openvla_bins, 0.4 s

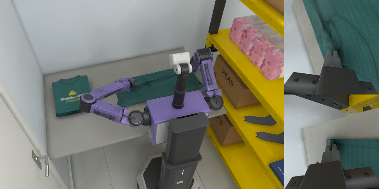R 397 -226 2051, 7 -9 99, 32 94 6, 4. L -57 -75 1872, 34 -4 94, -34 93 16, 3. Base. Camera 1423, 0 -67 -75

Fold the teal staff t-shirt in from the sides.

130 139 128 131 128 128 0 135 162 131 140 140 135 2 128 128 128
